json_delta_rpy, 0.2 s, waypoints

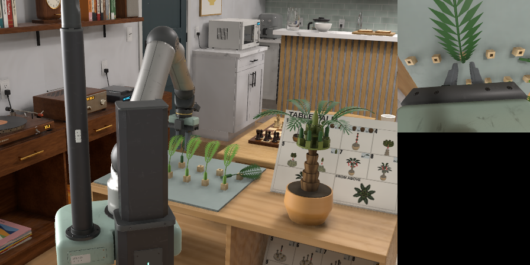R 492 -266 92, -5 5 -100, -70 -72 0, 26. Base. Camera -1272 202 686, 92 -28 -28, -28 -96 2

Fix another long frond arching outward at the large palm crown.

{"arm": {"position": {"x": 1.0, "y": 0.2, "z": -14.0}, "rotation": {"roll": 0.0, "pitch": -0.2, "yaw": 0.1}}, "base": {"forward": 0.1, "left": 0.3, "turn_left": 0.0}}
